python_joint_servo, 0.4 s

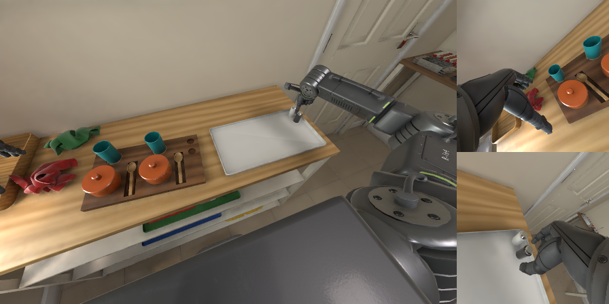R joints 55 74 -59 93 46 -75 73, 529 -505 962, 0 1 -100, 64 -77 0, 30, tips 12 10 104, 12 68 105, 5 36 63, -8 34 55, -18 33 50. L joints 1 82 21 126 76 -81 33, 432 370 1111, 0 0 -100, -100 0 0, 81, tips 13 10 103, 18 -89 104, 3 -90 105, -11 -90 102, -24 -88 86. Torso joints 745. Base. Head -20 55. Camera 120 -25 1404, 54 -20 -82, -34 -94 0
right.servo_j([0.965, 1.289, -1.030, 1.631, 0.801, -1.302, 1.275])
right.gripper.move(0.030)
right.move_thumb(0.012, 0.010, 0.104)
right.move_index(0.012, 0.068, 0.105)
right.move_middle(0.005, 0.036, 0.063)
right.move_ring(-0.008, 0.034, 0.055)
right.move_little(-0.018, 0.033, 0.050)
left.servo_j([0.018, 1.438, 0.362, 2.194, 1.324, -1.417, 0.580])
left.gripper.move(0.081)
left.move_thumb(0.013, 0.010, 0.103)
left.move_index(0.018, -0.089, 0.104)
left.move_middle(0.003, -0.090, 0.105)
left.move_ring(-0.011, -0.090, 0.102)
left.move_little(-0.024, -0.088, 0.086)
torso.move(0.745)
base.move(0.000, 0.000, 0.000)
head.move(-0.350, 0.961)

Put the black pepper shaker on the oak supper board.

right.servo_j([0.934, 1.254, -1.034, 1.475, 0.782, -1.217, 1.254])
left.servo_j([0.018, 1.437, 0.363, 2.195, 1.324, -1.418, 0.579])
head.move(-0.347, 0.961)
